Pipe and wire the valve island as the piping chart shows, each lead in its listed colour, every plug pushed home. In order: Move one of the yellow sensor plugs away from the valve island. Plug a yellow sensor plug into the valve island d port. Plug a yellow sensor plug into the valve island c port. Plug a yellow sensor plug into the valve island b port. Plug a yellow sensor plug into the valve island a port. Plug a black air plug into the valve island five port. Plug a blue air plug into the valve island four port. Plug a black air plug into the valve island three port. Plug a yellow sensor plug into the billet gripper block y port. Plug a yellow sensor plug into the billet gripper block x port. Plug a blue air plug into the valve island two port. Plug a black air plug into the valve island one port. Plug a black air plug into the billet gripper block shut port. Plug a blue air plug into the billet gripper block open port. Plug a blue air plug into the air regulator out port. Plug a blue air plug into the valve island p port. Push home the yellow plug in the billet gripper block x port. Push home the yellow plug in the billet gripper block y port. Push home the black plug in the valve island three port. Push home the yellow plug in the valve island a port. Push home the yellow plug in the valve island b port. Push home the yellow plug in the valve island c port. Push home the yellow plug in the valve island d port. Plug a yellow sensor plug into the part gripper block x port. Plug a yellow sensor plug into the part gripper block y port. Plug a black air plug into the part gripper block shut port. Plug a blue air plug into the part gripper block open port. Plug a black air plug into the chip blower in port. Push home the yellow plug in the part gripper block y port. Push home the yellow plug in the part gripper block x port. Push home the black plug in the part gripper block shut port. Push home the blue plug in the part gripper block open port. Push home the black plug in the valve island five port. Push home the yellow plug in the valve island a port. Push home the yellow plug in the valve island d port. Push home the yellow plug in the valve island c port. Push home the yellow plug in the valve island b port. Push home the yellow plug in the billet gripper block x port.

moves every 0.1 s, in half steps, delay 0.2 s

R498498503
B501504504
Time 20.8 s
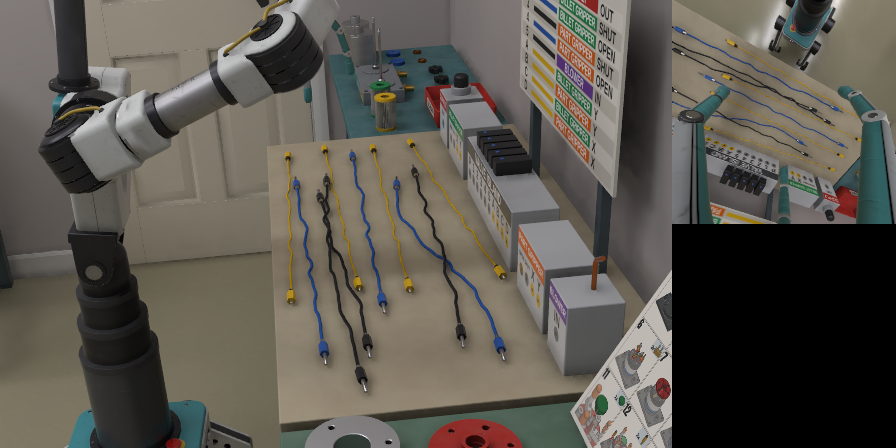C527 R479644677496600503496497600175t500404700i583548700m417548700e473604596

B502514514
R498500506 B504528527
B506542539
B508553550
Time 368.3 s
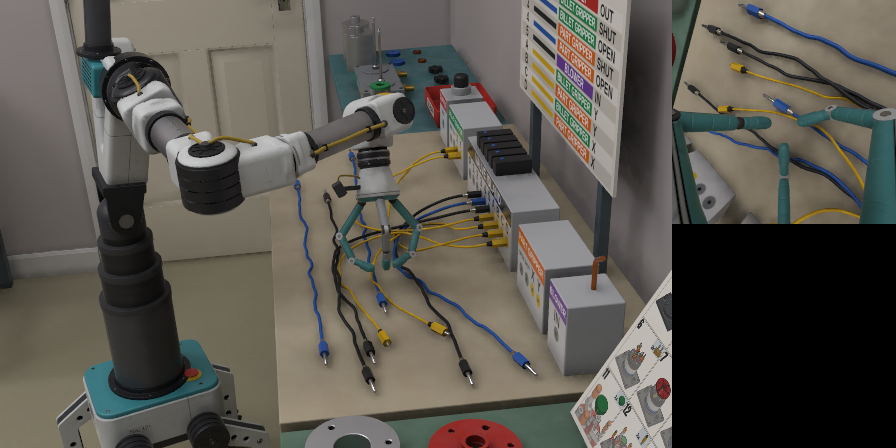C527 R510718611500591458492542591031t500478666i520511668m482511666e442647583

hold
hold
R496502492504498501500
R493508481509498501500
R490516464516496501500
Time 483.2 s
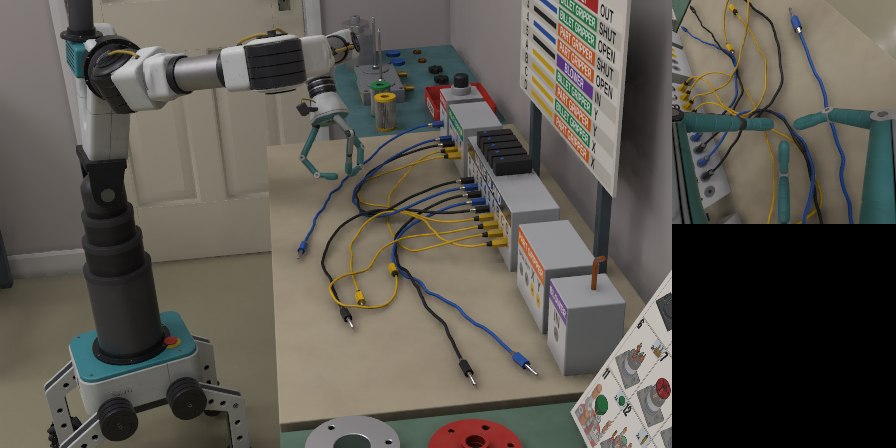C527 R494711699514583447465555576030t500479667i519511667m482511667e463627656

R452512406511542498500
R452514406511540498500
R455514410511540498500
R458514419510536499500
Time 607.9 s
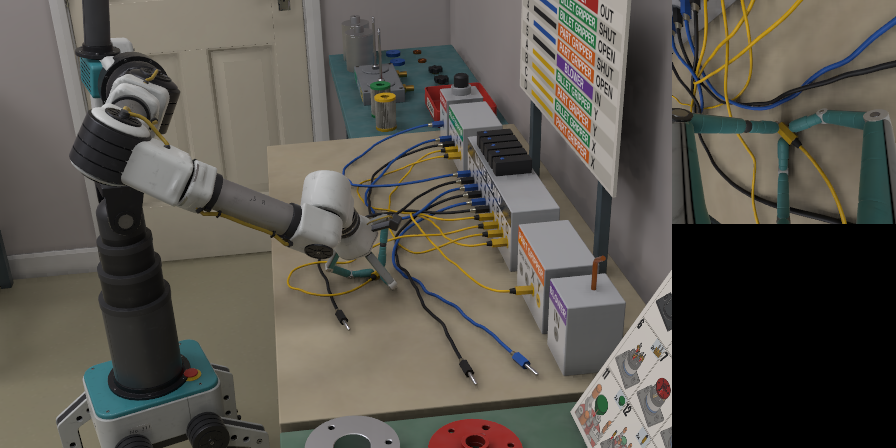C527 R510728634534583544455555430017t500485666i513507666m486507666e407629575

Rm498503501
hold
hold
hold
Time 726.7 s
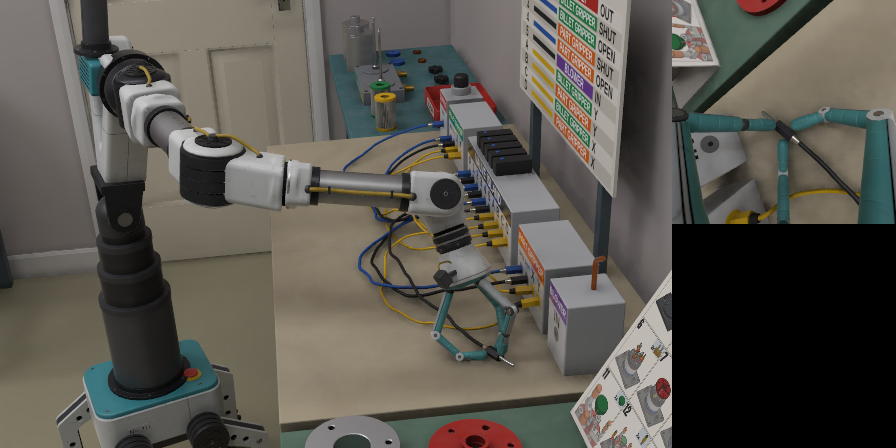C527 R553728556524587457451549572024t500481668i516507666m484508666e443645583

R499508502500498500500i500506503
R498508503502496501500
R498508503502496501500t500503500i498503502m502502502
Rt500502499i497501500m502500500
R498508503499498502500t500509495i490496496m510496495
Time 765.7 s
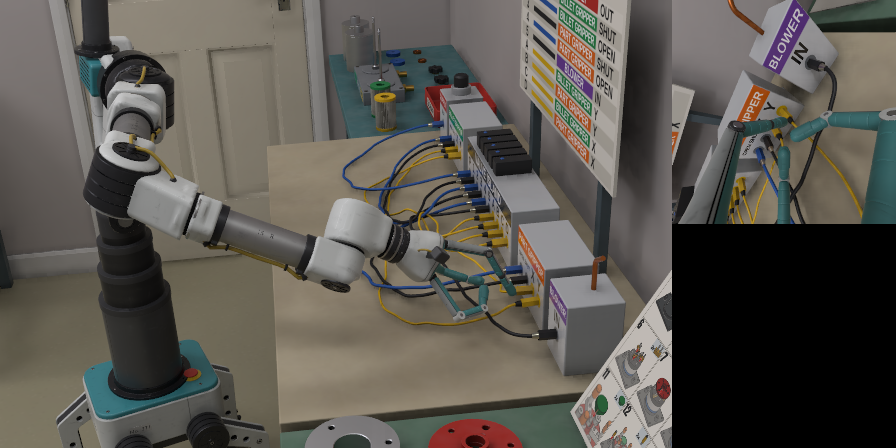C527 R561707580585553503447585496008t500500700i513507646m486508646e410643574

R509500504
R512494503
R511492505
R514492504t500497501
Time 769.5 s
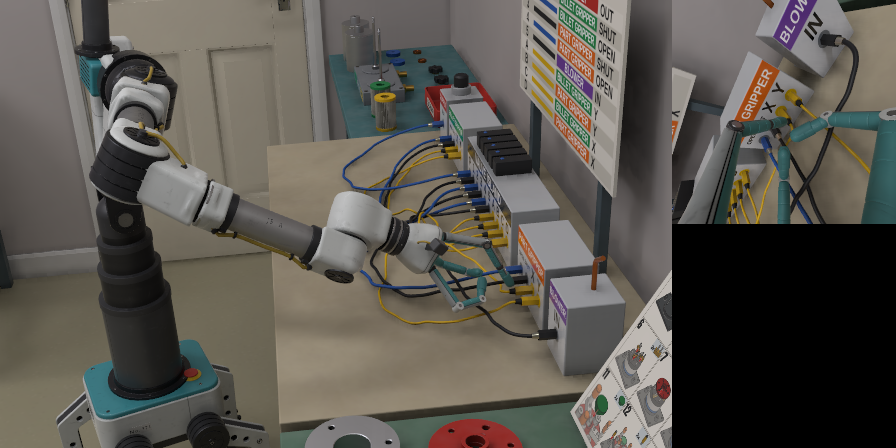C527 R561708589585552503448585495008t500499700i513507646m486508646e413637575

R512496503
R515494503
R517492504
R518492505t500495502
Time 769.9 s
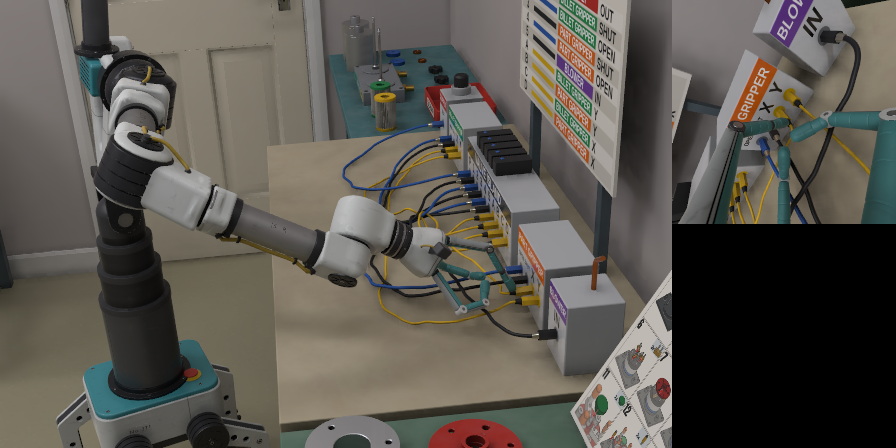C527 R563709589585552503448585496009t500502699i513507646m486508646e415639575

R520490506t500492503
R520490506
R520490506t500488505
R518492505t500483508
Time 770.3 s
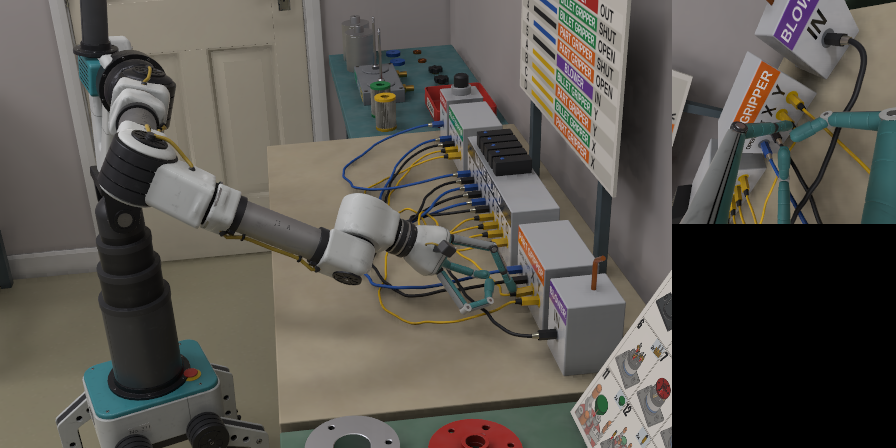C527 R565708589585553503447585495014t500509695i513507646m486508646e417638575

Rt500480509
R516496506t500478510
Rt500477510
Rt500475510
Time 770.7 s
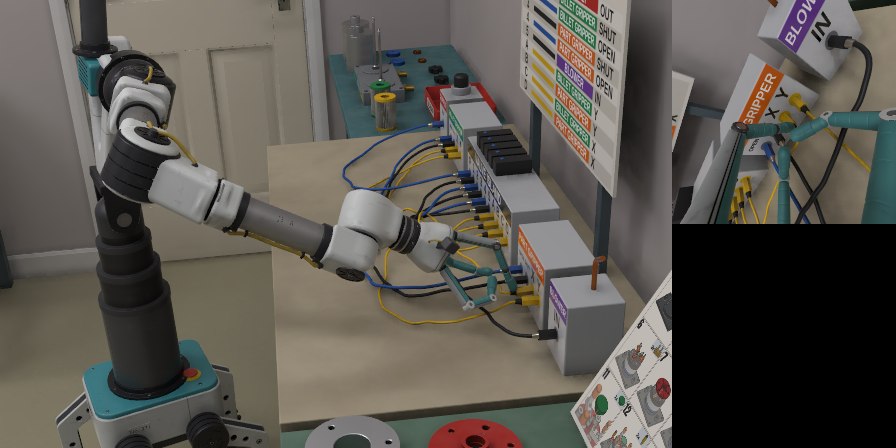C527 R566707589585553503447585495016t500512694i513507646m486508646e418637575

Rt500474511
Rt500472511
hold
Rt500473510
R520498506t500472510
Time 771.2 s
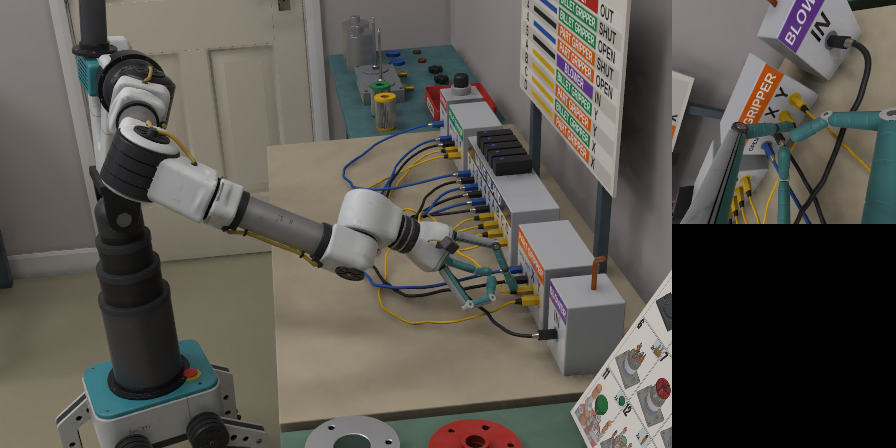C527 R565707589584553503447584495015t500510695i513507646m486508646e418637576

R522498507
hold
R523498506
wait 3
R518498512
R514498519
R505498528
R499496538t500472509
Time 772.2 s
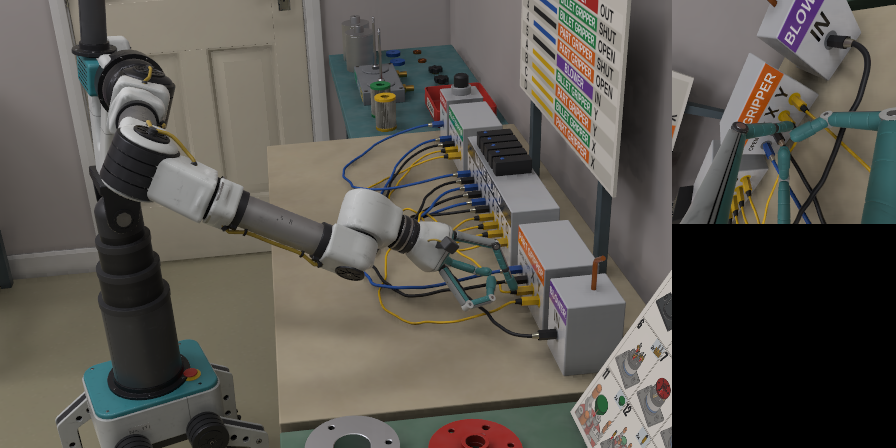C527 R565707589584554503447584495014t500510695i513507646m486508646e418637576

R493494546t500472509
R490492547
R476492532t500510498
R471484522t500518495
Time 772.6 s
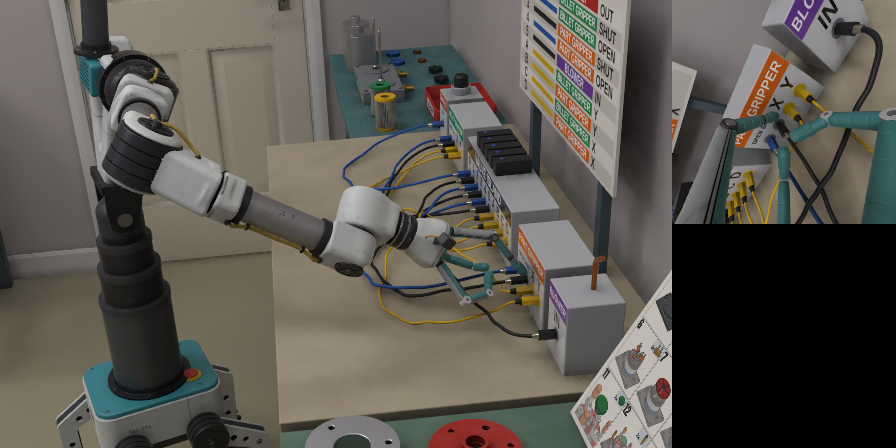C527 R565708594585553503447585495020t500482704i513507646m486508646e419634576

R480492515t500516495
R491502511t500507498
R499510504
R505510503t500501500
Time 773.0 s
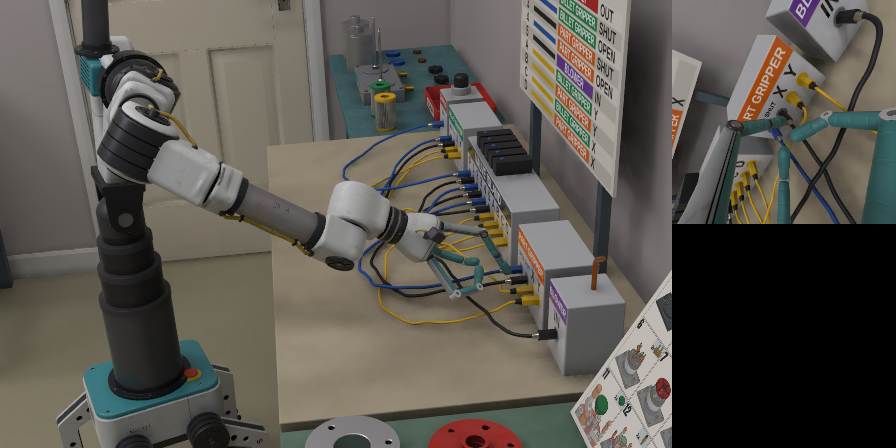C527 R561707597585552503448585496009t500498700i513507646m486508646e417629576

R509504504
R514498504
R516494506
R518492505
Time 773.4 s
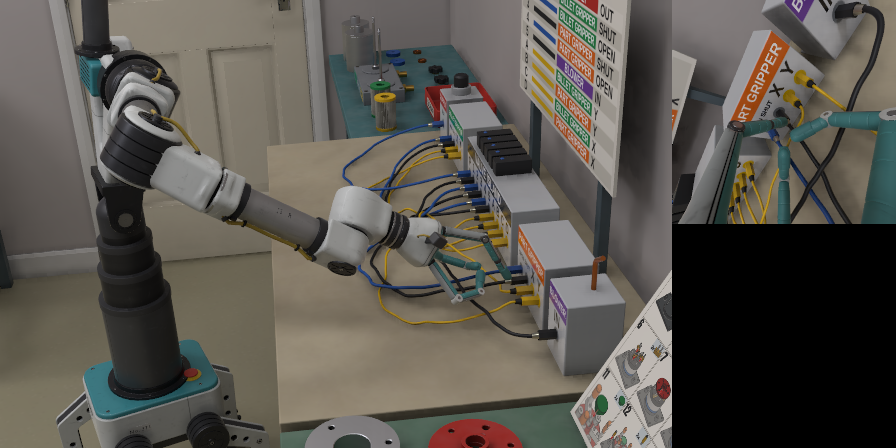C527 R562709597585552503448585496009t500501699i513507646m486508646e418631576

R520492506
R521494504t500493503
R521494504
R518496505t500488505
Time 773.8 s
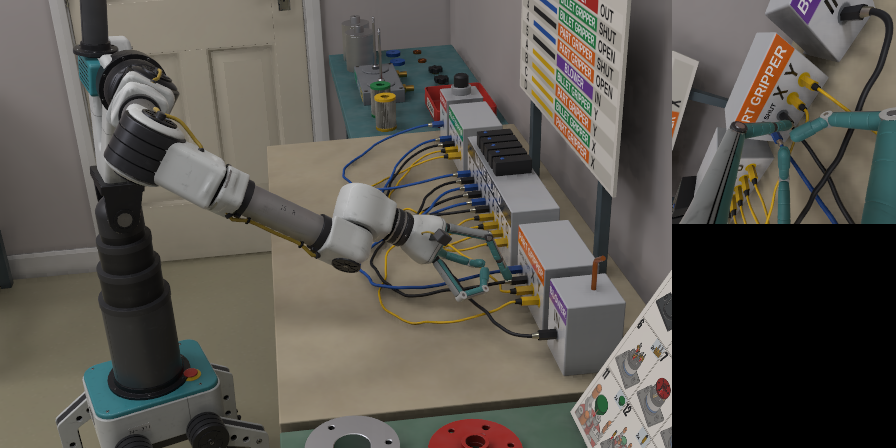C527 R564708598585553503448585495014t500509696i513507646m486508646e420631577

R517496504
Rt500484507
Rt500482508
Rt500480509
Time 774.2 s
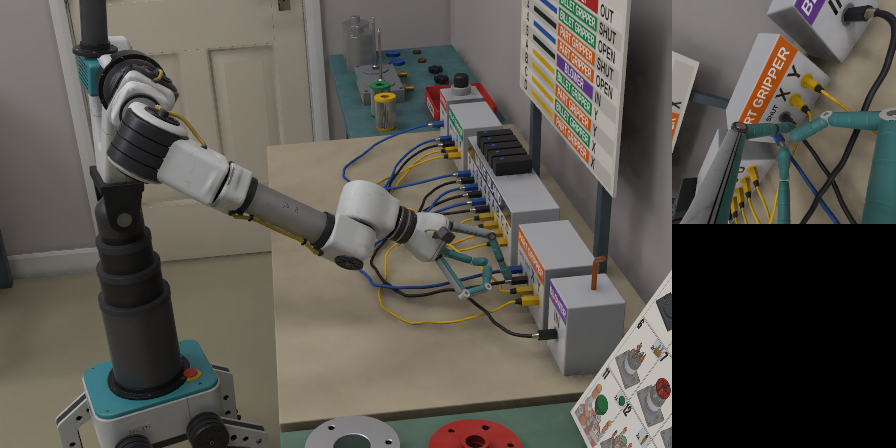C527 R565707598585553503447585495016t500512694i513507646m486508646e421630577

Rt500478509
Rt500476510
Rt500475510
Rt500474510
R518498505t500474510
Rt500473510
R521496504t500472510
R523496506
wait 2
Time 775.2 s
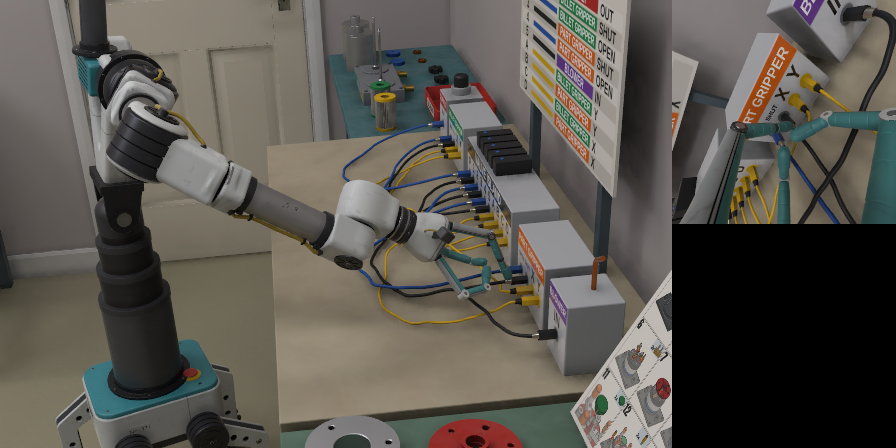C527 R565707598584554503447584495015t500510694i513507646m486508646e422630577

Rt500472510
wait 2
R516496506
R507498504
R498496503
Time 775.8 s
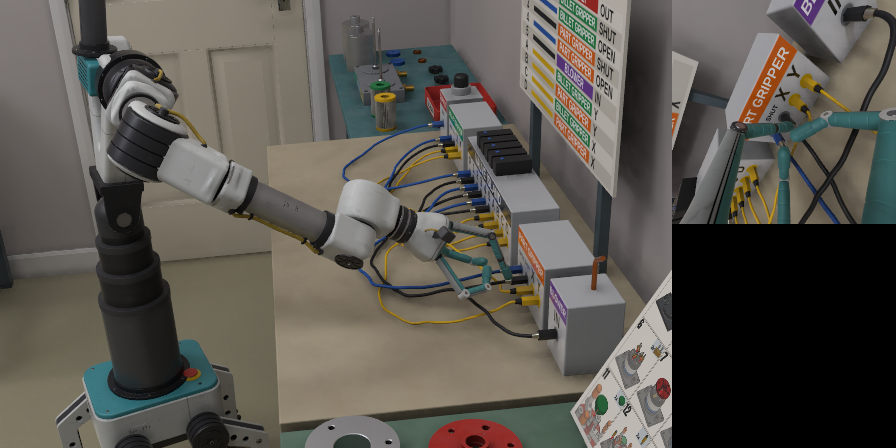C527 R565707598584554503446584495015t500510694i513507646m486508646e422630577

R488492504
R483484508t500476509
R480478515t500477508
R478484533t500509498
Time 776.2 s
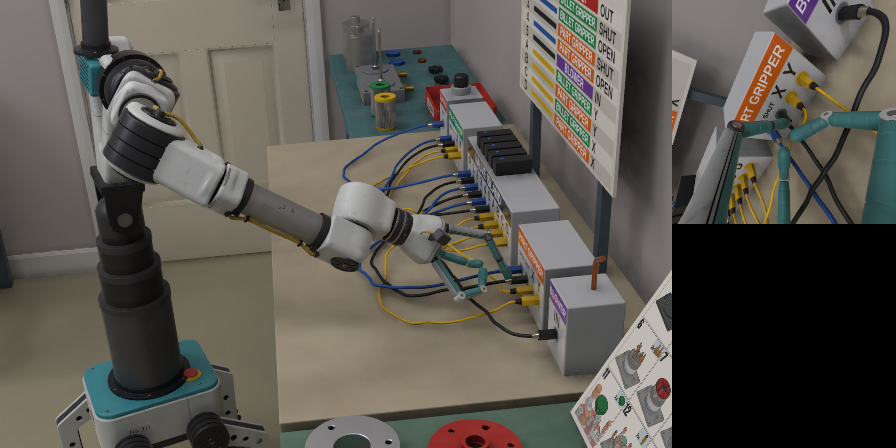C527 R563707597585553503447585495014t500491702i513507646m486508646e420630577

R482486545t500516495
R491498549t500516495e523478508
R497508541e524490507
R501514524t500503499
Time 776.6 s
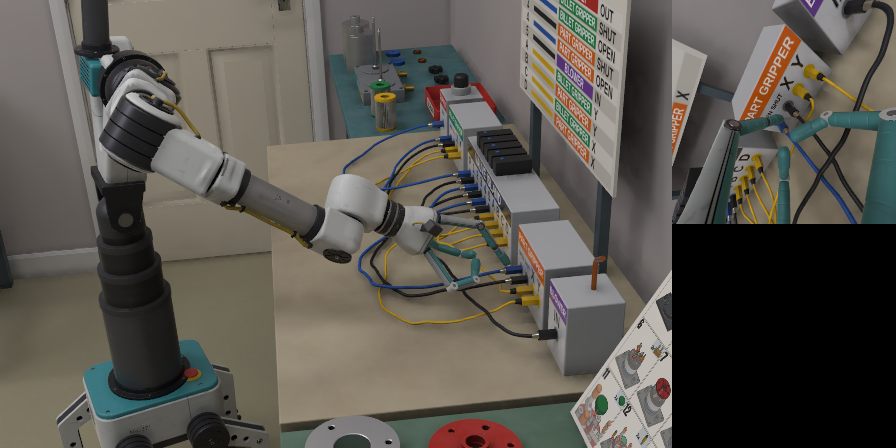C527 R560706603585553503448585495011t500495701i513507646m486508646e419625577

R503516514
R507510507
R509504504
R513496502
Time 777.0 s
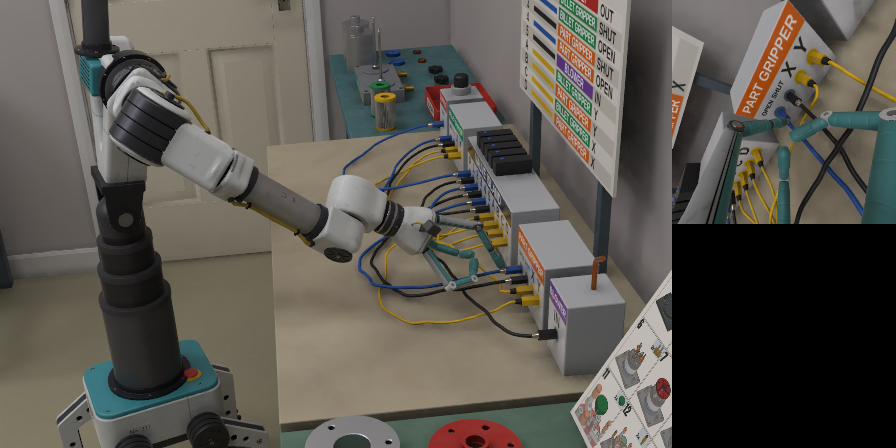C527 R561709607585552503448585495008t500500699i513507646m486508646e422623578

R515494503
R517494504
R518492505t500495503
R521494504
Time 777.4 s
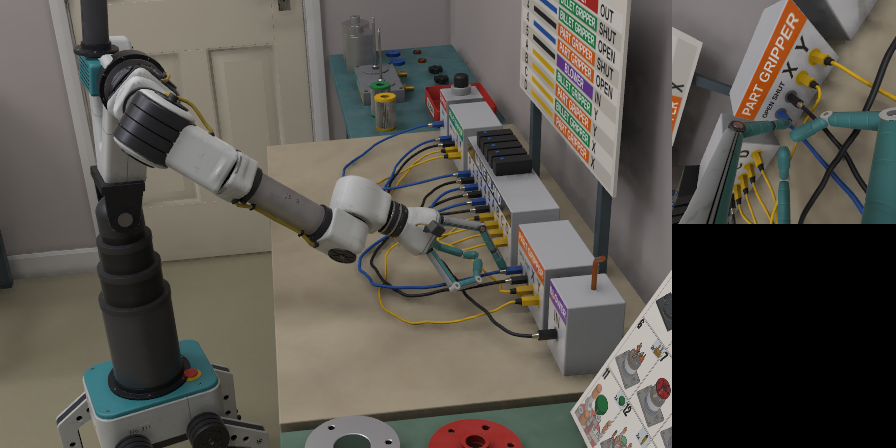C527 R562708607585552503448585496011t500505697i513507646m486508646e424624579

R522494503
R522494503t500488505
R519496503t500487506
R519498503t500485507
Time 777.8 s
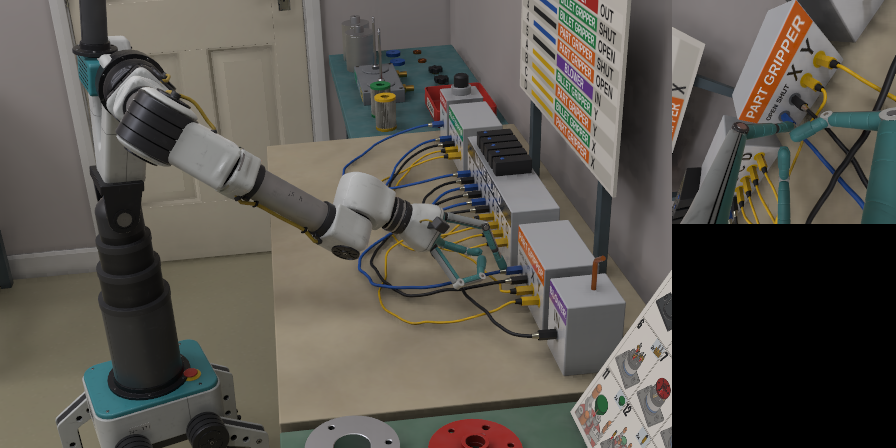C527 R564707607585553503447585495016t500512694i513507646m486508646e426624579

Rt500483507
Rt500482508
R515500503t500480509
Rt500477510
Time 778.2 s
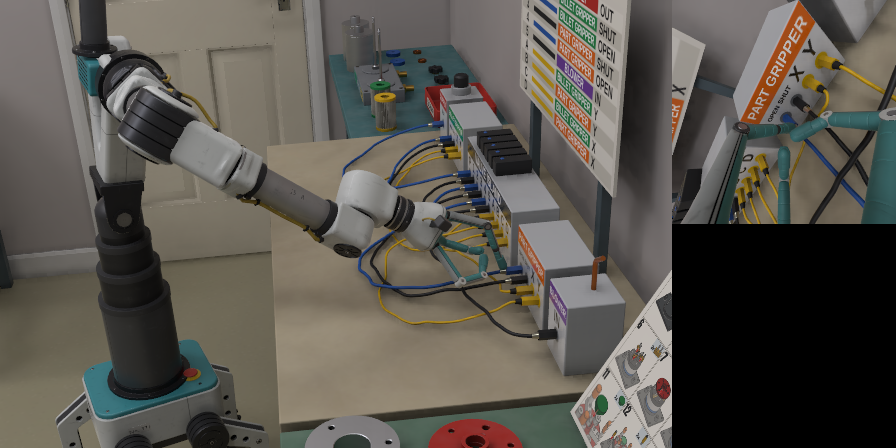C527 R565707607585553503447585495017t500514693i513507646m486508646e426624579

Rt500476510
Rt500475510
Rt500474510
Rt500473511
R521498504t500471511
hold
R524498504
hold
